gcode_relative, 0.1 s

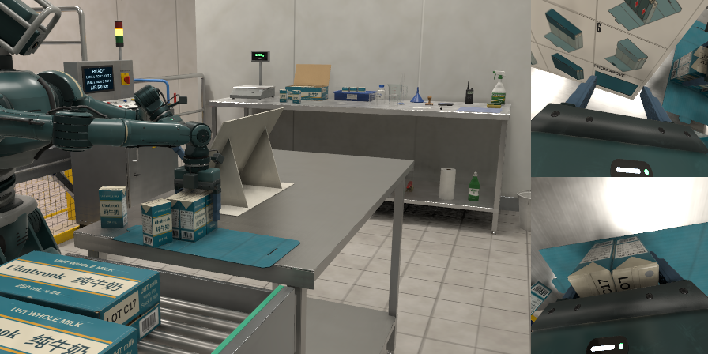R 579 -87 45, 0 0 -100, 97 -25 0, 93. L 488 169 158, 63 -11 -77, -17 -99 0, 78. Base. Camera 945 -1456 471, -13 96 -23, 99 14 0

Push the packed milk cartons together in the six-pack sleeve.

T1 G91 G1 X-0.1 Y0.1 Z-0.3 A0.0 B0.0 C0.0 S90.7
